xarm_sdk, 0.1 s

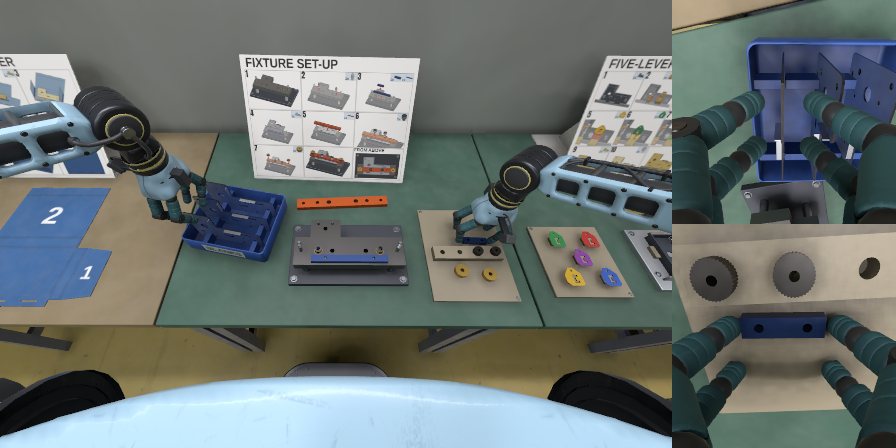R 452 -336 14, 0 0 -100, 5 100 0, 57, tips 18 -36 131, 19 37 131, -19 36 131, -19 -37 131. L 446 304 126, 3 -1 -100, 98 -21 3, 25, tips 19 21 131, 19 -21 131, -19 -21 131, -19 20 131. Base. Head 0 58. Camera 122 0 589, 53 0 -85, 0 -100 0
right.set_servo_cartesian([452.3, -335.8, 14.4, -179.9, 0.0, 177.4])
right.set_gripper_position(434)
right.move_thumb(18.5, -35.9, 131.1)
right.move_index(18.6, 37.3, 130.9)
right.move_middle(-18.6, 36.3, 130.9)
right.move_ring(-18.6, -37.1, 130.8)
left.set_servo_cartesian([445.9, 304.1, 126.5, 178.4, 0.0, 77.9])
left.set_gripper_position(191)
left.move_thumb(18.6, 20.6, 131.2)
left.move_index(18.6, -20.7, 131.0)
left.move_middle(-18.6, -20.7, 131.0)
left.move_ring(-18.6, 20.2, 131.1)
base.move(0.0, 0.0, 0.0)
head.move(0.1, 58.2)

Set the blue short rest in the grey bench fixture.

right.set_servo_cartesian([452.7, -335.7, 14.0, -180.0, 0.0, 177.4])
right.set_gripper_position(374)
right.move_thumb(18.5, -30.9, 131.1)
right.move_index(18.6, 32.3, 130.9)
right.move_middle(-18.6, 31.3, 130.9)
right.move_ring(-18.6, -32.1, 130.8)
left.set_servo_cartesian([446.0, 304.1, 101.9, 178.5, 0.0, 78.0])
left.set_gripper_position(189)
left.move_thumb(18.6, 20.8, 131.3)
left.move_index(18.6, -20.7, 131.3)
left.move_middle(-18.6, -20.7, 131.3)
left.move_ring(-18.6, 20.8, 131.3)
base.move(-0.1, -0.1, 0.0)
